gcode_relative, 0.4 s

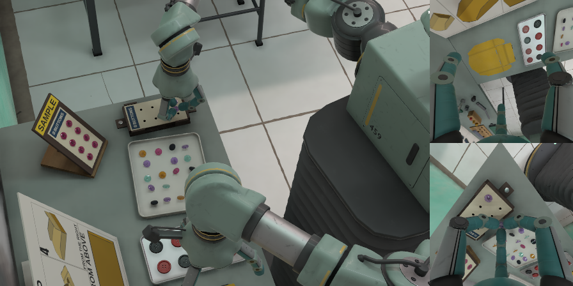R 364 -373 50, 0 0 -100, -6 100 0, 10, tips 0 -13 132, 11 6 132, -12 7 132. L 523 59 241, 0 0 -100, 0 -100 0, 142, tips 0 82 147, 71 -41 147, -71 -41 147. Base. Camera 781 456 1331, -29 -46 -84, -88 48 4

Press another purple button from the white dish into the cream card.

T1 G91 G1 X-3.9 Y-4.3 Z-10.1 A0.0 B0.0 C0.0 S0.0
